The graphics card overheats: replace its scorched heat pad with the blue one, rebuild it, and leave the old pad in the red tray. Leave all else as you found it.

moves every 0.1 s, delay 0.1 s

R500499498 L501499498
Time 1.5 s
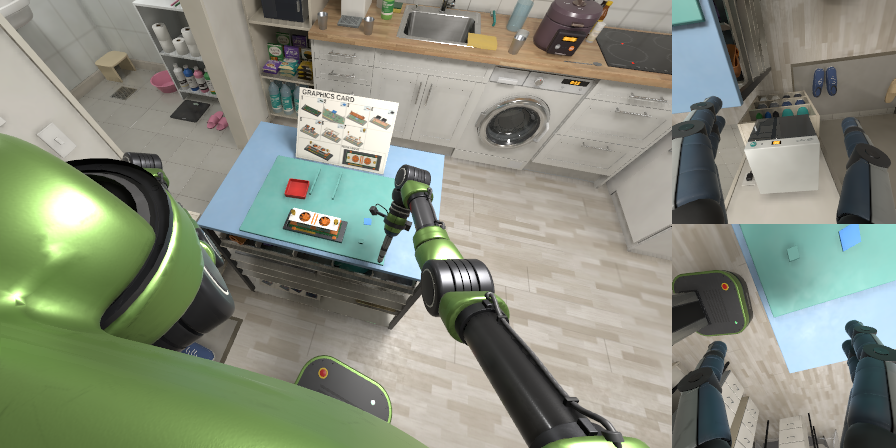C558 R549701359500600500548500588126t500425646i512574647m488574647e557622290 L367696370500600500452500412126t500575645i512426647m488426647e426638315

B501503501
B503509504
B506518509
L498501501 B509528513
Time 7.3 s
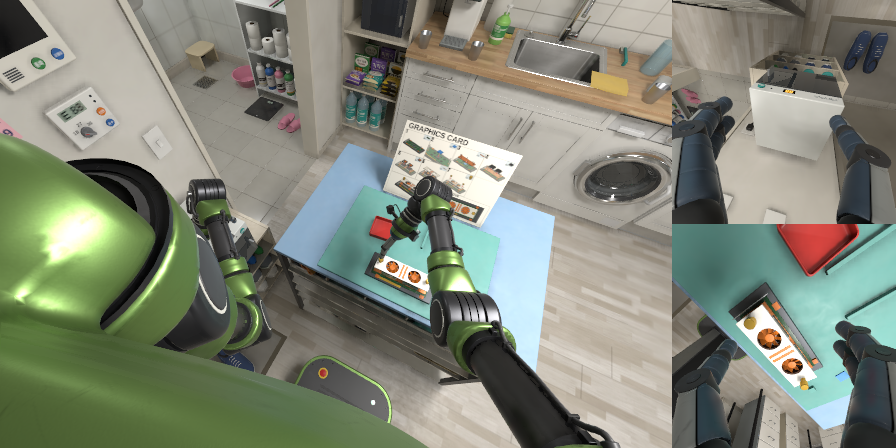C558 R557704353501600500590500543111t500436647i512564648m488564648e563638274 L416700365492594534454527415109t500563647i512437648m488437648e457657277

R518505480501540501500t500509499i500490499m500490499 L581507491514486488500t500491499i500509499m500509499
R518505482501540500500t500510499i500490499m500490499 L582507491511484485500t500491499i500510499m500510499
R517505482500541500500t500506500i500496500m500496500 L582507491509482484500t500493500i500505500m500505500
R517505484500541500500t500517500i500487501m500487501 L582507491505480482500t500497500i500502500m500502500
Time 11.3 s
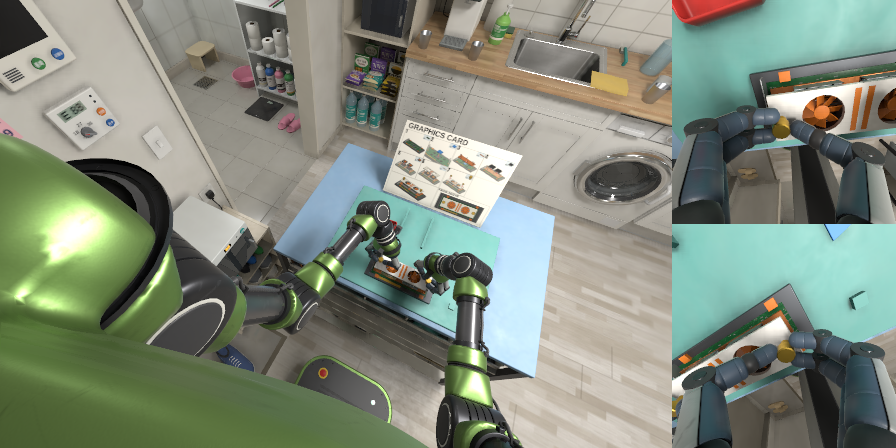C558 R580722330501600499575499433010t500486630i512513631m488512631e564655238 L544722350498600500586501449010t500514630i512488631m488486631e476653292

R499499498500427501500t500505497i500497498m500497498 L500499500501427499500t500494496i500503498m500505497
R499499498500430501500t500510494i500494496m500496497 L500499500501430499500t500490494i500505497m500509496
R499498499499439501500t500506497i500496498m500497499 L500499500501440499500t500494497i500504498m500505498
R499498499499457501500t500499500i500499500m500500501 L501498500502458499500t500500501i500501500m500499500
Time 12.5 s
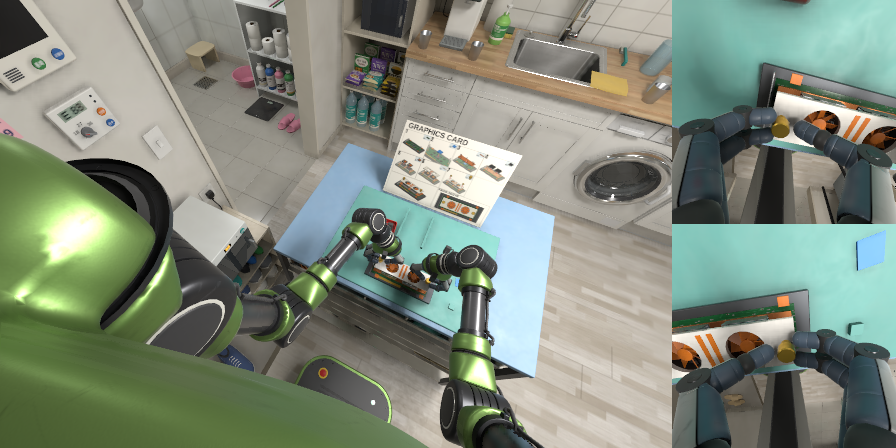C558 R580722330500600498571499430018t500482630i512517631m488517631e563655238 L544722350499600501584501446017t500518630i512484631m488483631e476653291

R501499500502570499500t500501500i500498499m500498499 L499498498499570500500t500499500i500501500m500501500
R500499501502556499500t500505500i500494499m500494499 L498498498498556500500t500495500i500505500m500505500
R500498501502536499500 L499498498498537501500
R499499500502506499500t500505500i500495500m500495500 L499499498499506501500t500495500i500505500m500502500
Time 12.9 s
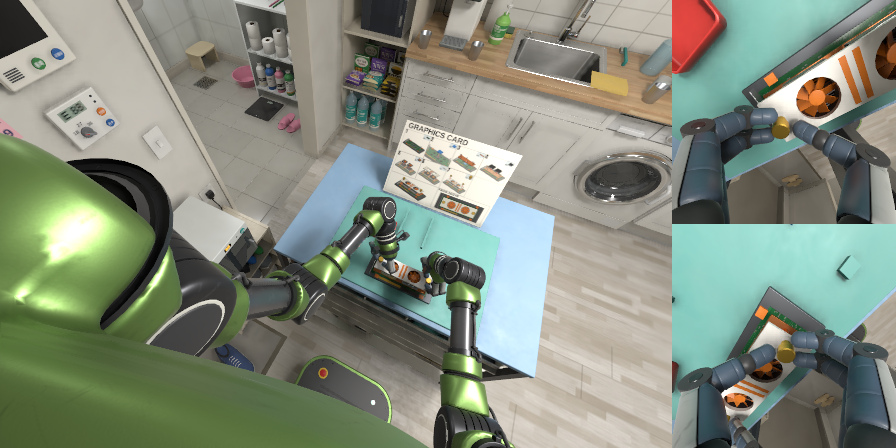C558 R580722330499600499510499401011t500485630i512513631m488514631e560656230 L544721349501600500530500405012t500515630i512487631m488485631e484649300

R499499499501475499500t500505500i500500499m500501500 L500500499500475501500t500495500i500500499m500499500
R498499499500451499500t500503498i500498498m500497498 L500500500500451501500t500498498i500502498m500503498
R498500499500436500500t500506496i500495497m500495497 L500500500500436500500t500495496i500505497m500507496
R498500498500428501500t500510493i500492496m500492496 L500500500500429500500t500492494i500507496m500510495
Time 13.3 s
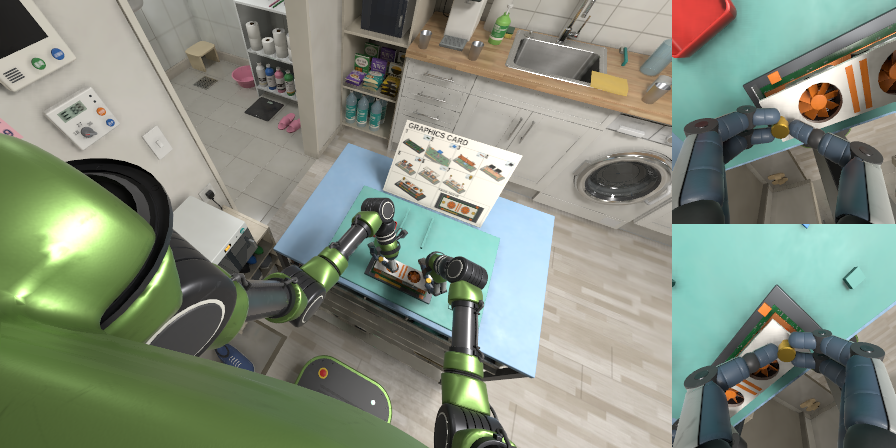C558 R580722330501600499550498414009t500487630i512513630m488513630e562656234 L544722350499600500567501426009t500513629i512488630m488486631e479652295

R498499498501425501500i500492496 L500499500500425500500t500491494i500507497
R499498498501425501500m500492497 L500499500500425499500
R499498497500428501500i500493497m500493497 L500498500501428499500
R499498497499433501500t500507496i500494498m500494498 L500498500502433499500t500493496i500505498m500507497
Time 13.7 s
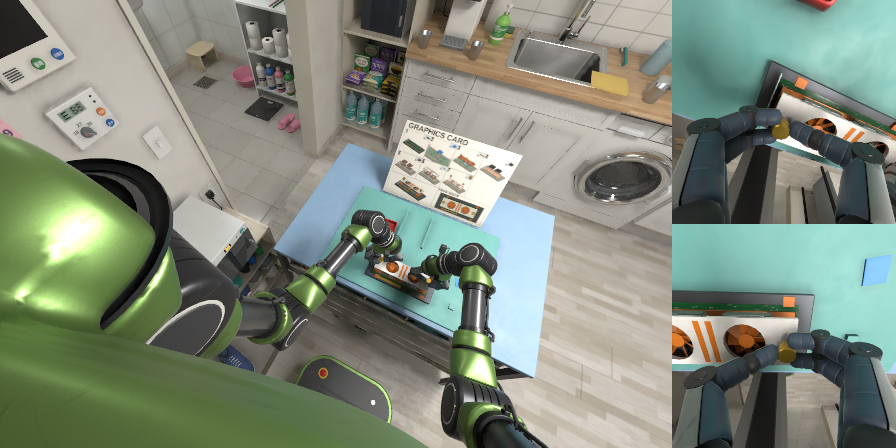C558 R579722330501600501599499483007t500487629i512511630m488512630e567652246 L544722350498600499600502504007t500512628i512490630m488487630e471655284

R499498497499449501500t500503498i500498499m500498499 L501498500502450499500t500497499i500502499m500503499
R499498498499471501500t500499500i500501500m500501500 L501498499502471498500t500501500i500499500m500499500
R500499499499504501500t500498500i500502500m500502500 L501498498501504499500t500502500i500498500m500498500
R500499500499533500500t500497500i500503500m500503500 L501499497501532500500t500504500i500497500m500497500
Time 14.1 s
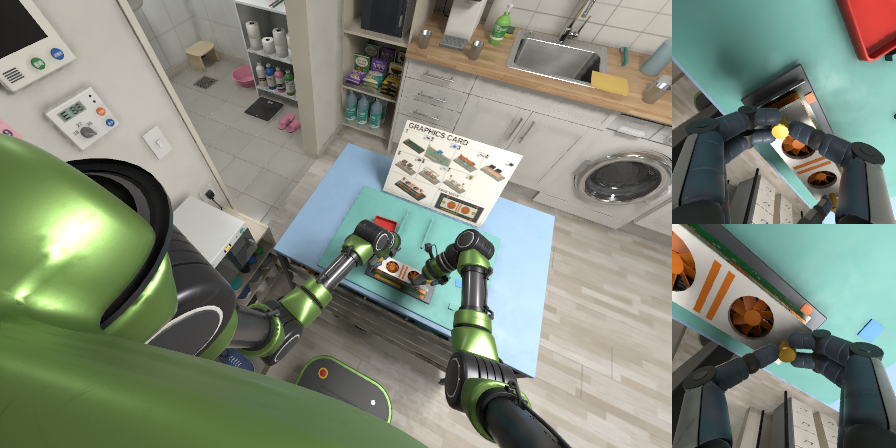C558 R579721329500600500597500524010t500486629i512513630m488513631e569649253 L544721350500600500590500543010t500514629i512488630m488485631e469656280

R500499500500555500500i500503499 L500499497500554500500
R500499500500567500500t500498499m500502499 L501499497500566500500
R500499500501572500500t500499500 L500499498500573499500m500500499
R500499501501575500500t500499500i500501500m500501500 L500498498500575499500i500499499
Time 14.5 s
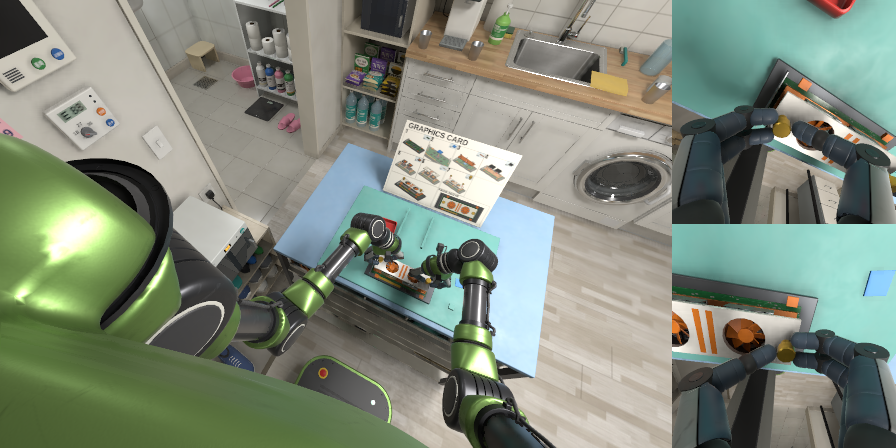C558 R580722330501600499589499455015t500483629i512515630m488516630e565654242 L544722350499600501597502474015t500516629i512485630m488483631e473655287

R500499501501574500500i500501501 L500498498499574499500i500500499
R500499501501571500500t500499501 L499498498499571500500
R501499501502562500500t500504501i500496501m500496501 L499499498498563500500t500496501i500499501m500504501
R500498501503544499500 L499499498498544500500
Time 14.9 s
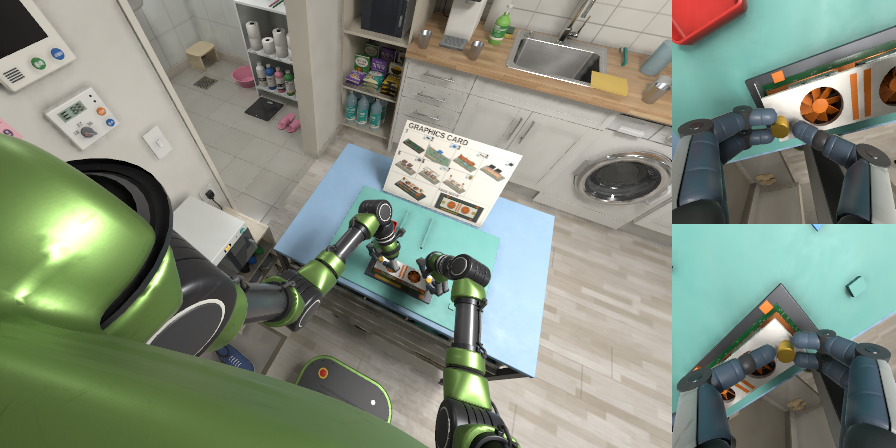C558 R580722330499600498526498403016t500483630i512516631m488516630e561656232 L544721349500600501545501411015t500516629i512485630m488484630e482650298

R500498500502520499500t500505500i500495500m500495500 L499499499499519501500t500496501m500501501
R499499499501487499500t500505500i500495500m500500499 L499499500500487501500t500495500m500498500
R498499499500460500500t500503498i500498499m500497498 L500499500500460501500t500499499i500501500m500502499
R498500499500441500500t500506496i500495497m500494497 L500500501500441501500t500496497i500504499m500505498
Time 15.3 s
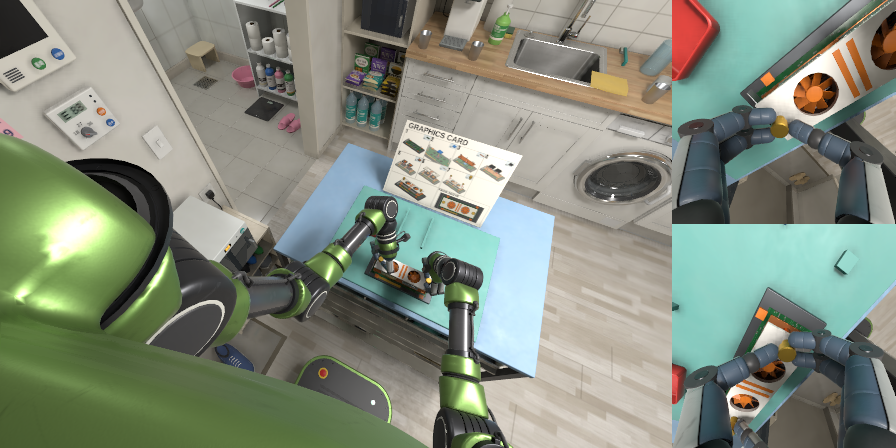C558 R580721331500600499526499404009t500487631i512512631m488514631e560656231 L544721349500600500545500411011t500512630i512484631m488484631e482650299

R498500498500431500500t500509493i500494495m500492496 L501500501500431500500t500494495i500506497m500508496
R498499498501426501500t500510493i500493496m500492496 L501499501500427500500t500492494i500506497m500508496
R498499498501424501500 L500499501501425499500t500491494i500505497
R499498497500427501500 L500499501501427499500m500507497
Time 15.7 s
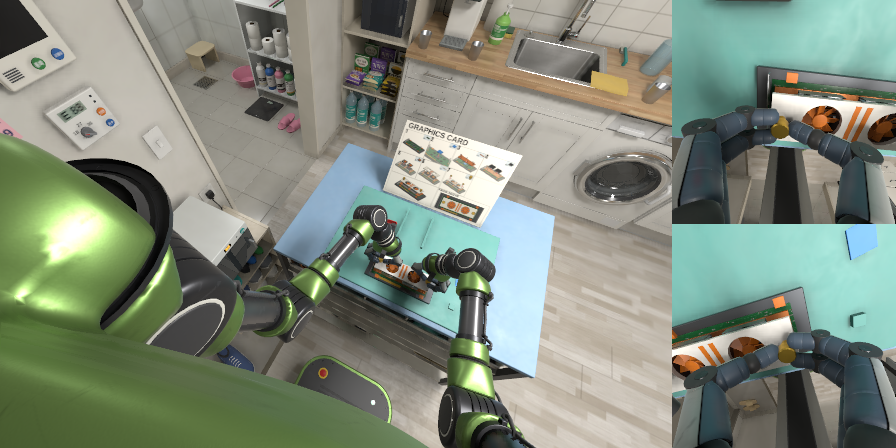C558 R580722330501600500589499455007t500488629i512511630m488512630e565654241 L544722350499600499597501474008t500512628i512487629m488487630e474655288

R499498497500430501500 L499498501501430499500
R500498497499443501500t500505498i500497499m500497499 L500498501501443499500t500496498i500502499m500504499
R500498498499461501500t500500501i500499500m500499500 L500498500501462499500t500500501i500500501m500500501
R500498498499490501500t500498500i500502500m500501500 L500498499501491499500t500502500i500498500m500498500
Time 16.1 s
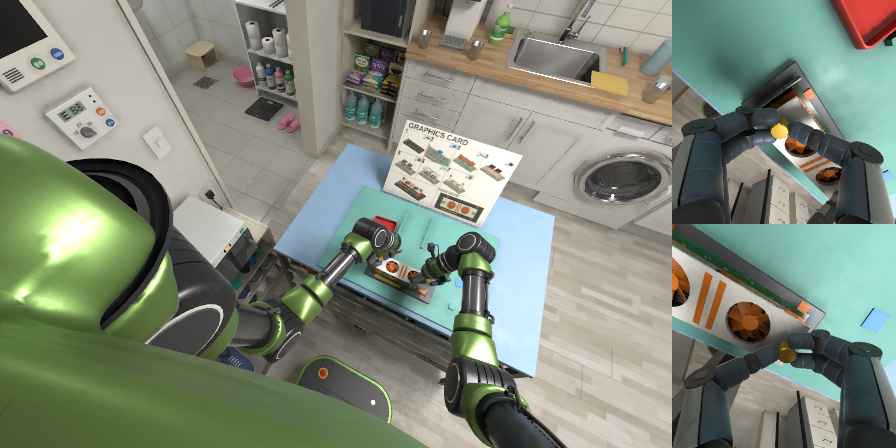C558 R579722330500600501597499524008t500487629i512512630m488513630e568650252 L544721350500600499590501543008t500512629i512486630m488486630e469656280

R500499499499522500500t500497500i500503500m500503500 L500499498501523500500t500503500i500497500m500497500
R500499500499547500500t500497499i500503499m500503499 L500500497501547501500m500498499
R500499500500563500500 L500499497501563500500
R500499500500571500500i500502500 L500499497500571499500i500500499
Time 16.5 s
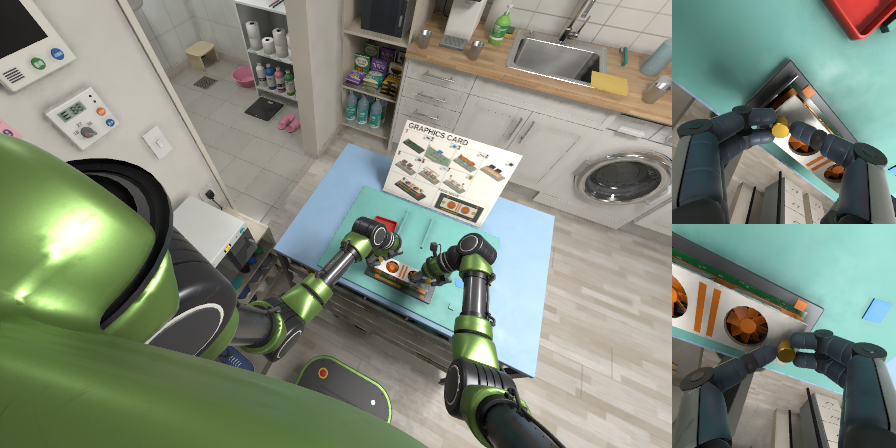C558 R580721330501600500599499484014t500484629i512515630m488516630e567652247 L544722350498600500600502504014t500515629i512484630m488484630e471656284

R500499500501574500500t500499500 L500498498499574499500t500501500i500501500
R500499501501575500500 L499498498499575499500t500502500
R500499501501572500500m500501501 L499498498499572500500
R500499501502568500500t500502501i500498501m500499501 L498499498498568500500t500498501i500501501m500502501
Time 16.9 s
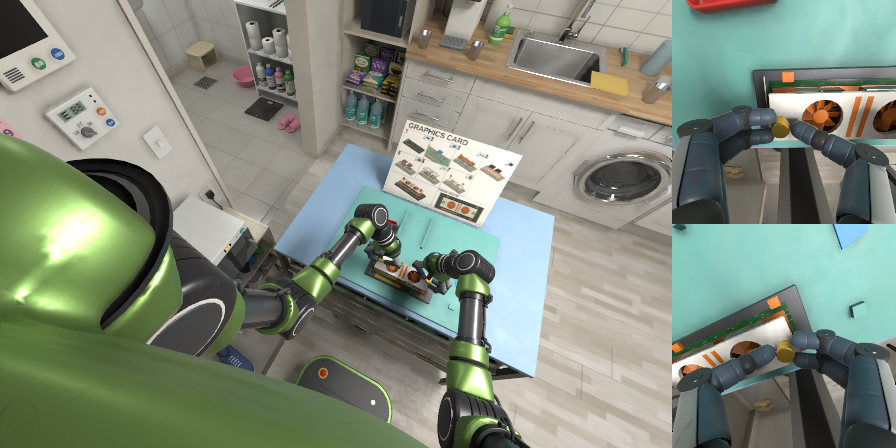C558 R580722330500600498551498414016t500483629i512516630m488516630e562656234 L544721350500600502567501426015t500516629i512484630m488484630e479652295

R500498501502552499500t500504501i500496501m500496501 L498499498498552500500t500496501i500504501m500504501
R500498501502532499500t500505500i500495500 L499499498498532501500
R499499500501499499500t500505500i500495500m500495500 L499499499499499501500t500495500i500505500m500501500
R499499499501469499500t500501499i500499499m500499499 L500499499500470501500t500499499i500501500m500501499
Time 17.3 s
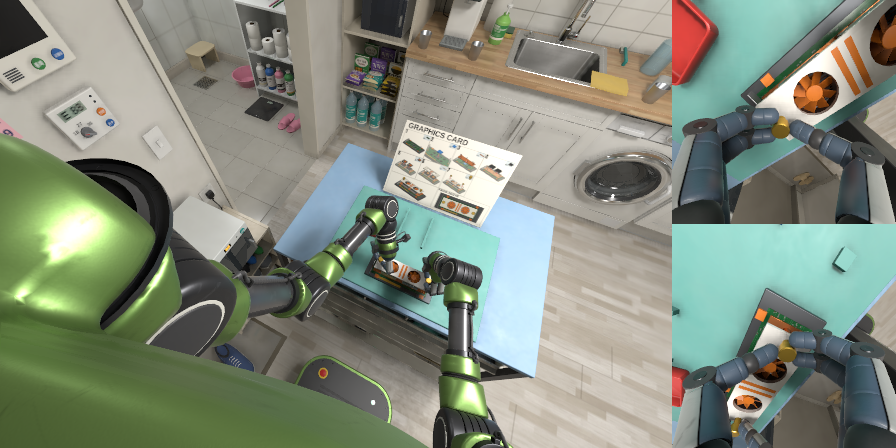C558 R580721331500600499509499400010t500487630i512513631m488514631e560656230 L544721349500600500529500404010t500513630i512487631m488485631e484649300

R498500498500447500500t500505497i500496498m500496498 L500499500500447500500t500495497i500503498m500505497
R498500498500434500500t500508494i500494496m500494496 L500500500500434500500t500493495i500504497m500508496
R498499498501428501500t500511493i500492496m500493496 L500500500500428500500t500492495i500505497
R498499498501425501500i500493496 L500499500500425500500t500491494i500505497m500508496
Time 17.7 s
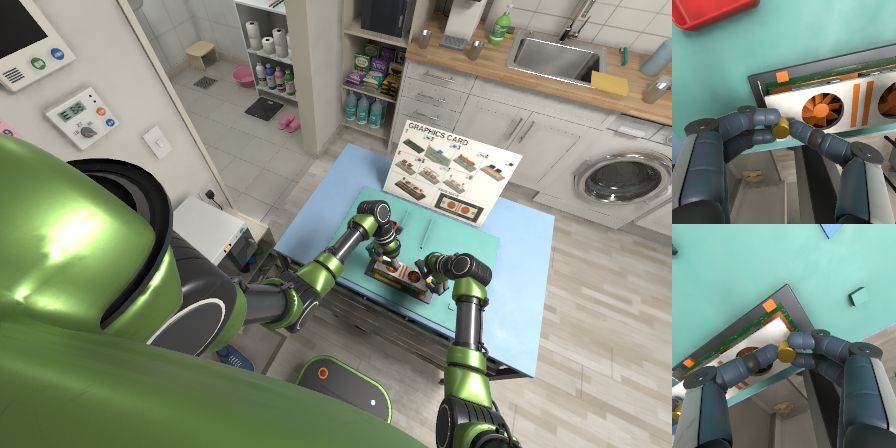C558 R580722330501600499571498430008t500487629i512511630m488512630e563655237 L544722349499600500584501445008t500512629i512489630m488487630e477653292

R499498498500426502500 L500499500501426499500t500491494i500505497
R499498497500428501500 L500499500501429499500
R499498497499436501500 L500498500501436499500
R499498497499457501500 L500498500501457499500
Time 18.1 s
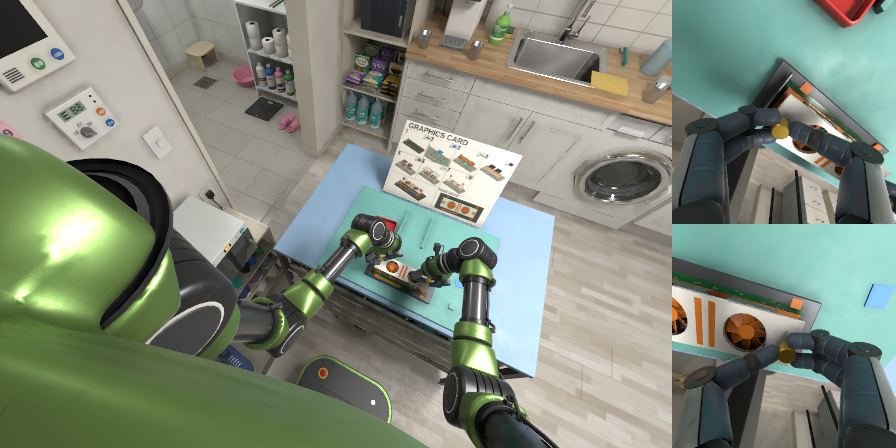C558 R579722330501600501600499506007t500488629i512511630m488512630e568651250 L544722350499600499597502526007t500512628i512489629m488487630e470656282

R500498498499478501500 L501498499502478499500
L501498499502493499500
hold
hold
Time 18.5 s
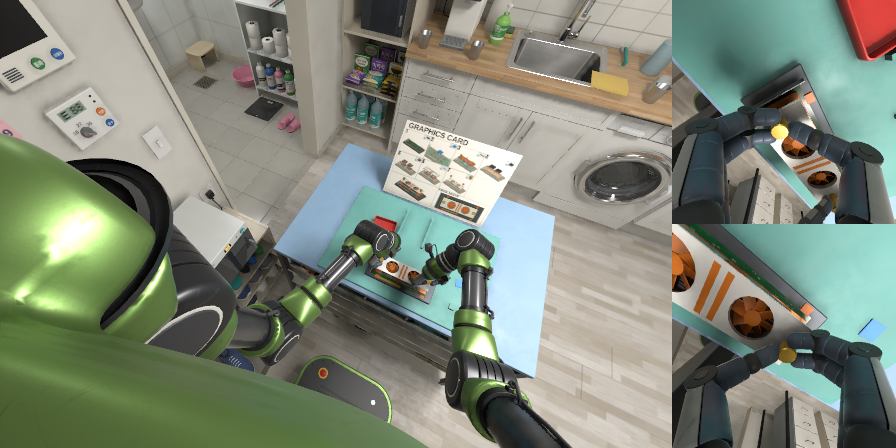C558 R579722329500600500597500525007t500488629i512511630m488512630e569649253 L544721350500600500590500544007t500512628i512489629m488487630e469656280

hold
hold
hold
R500497497
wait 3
R500499498
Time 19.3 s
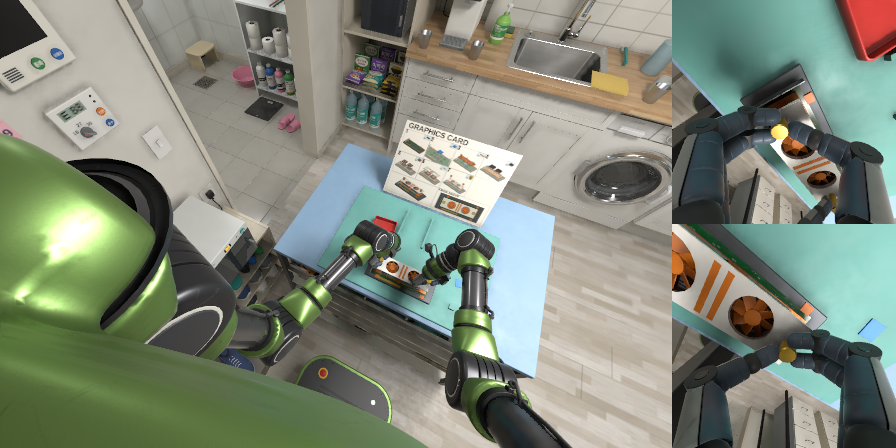C558 R579722329500600500597500525007t500488629i512511630m488512630e569649253 L544722350500600500590500544007t500511628i512488629m488487630e469656280

hold
hold
hold
R500499499
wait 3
Rt500509495 L501498499500499500500t500493496
R500498498500497500500t500504498i500497499m500497499 L500498499500497500500t500496498i500503499m500504498
R500497497t500499500i500500501m500500501 Lt500501500i500500501m500500501
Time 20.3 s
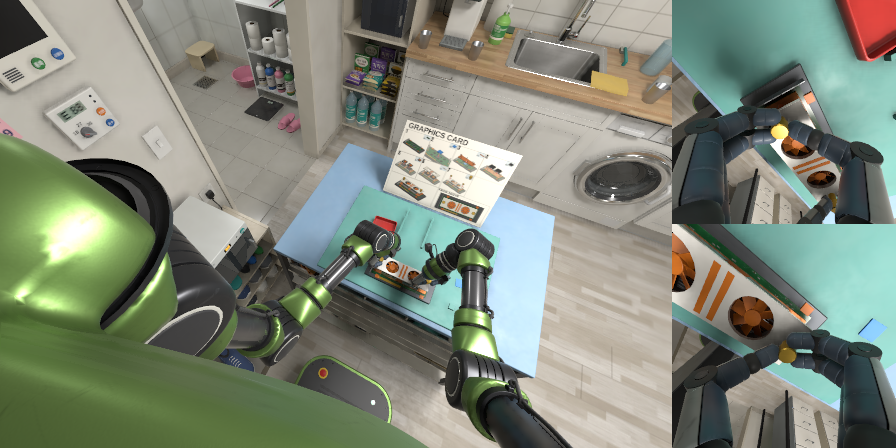C558 R579722329500600500597500526007t500488629i512511630m488512630e569649253 L544721350500600499589500545007t500512628i512488629m488486630e469656280

R500497498500515500500t500498500i500502500m500502500 L500498498500515501500t500502500i500498500m500498500
R500497498500537500500t500497499i500503499m500503499 L500499497500537501500t500503500i500497500m500497500
R500498499500557500500t500497499i500503499m500503499 L500499497500557500500i500497499
R500498500500568500500 L501499497500568499500
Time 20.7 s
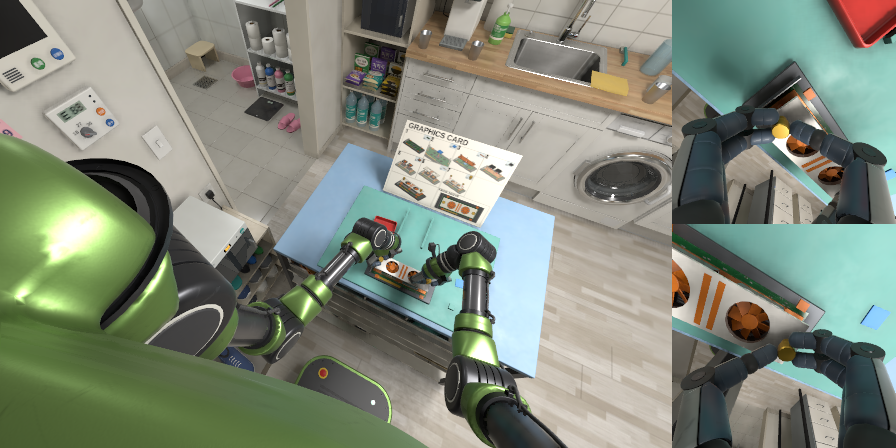C558 R580721329501600500600499494013t500484629i512514630m488515630e567651248 L544721350499600499599502514013t500515629i512486630m488484631e470656283

R500499500501573500500i500502500m500501500 L501499497500573499500i500498500
R500499501501575500500i500501500 L500498498500575499500t500501499i500499500
R500499501501574500500 L499498499499573499500
R501499501502571500500 L499498499499570499500m500501500
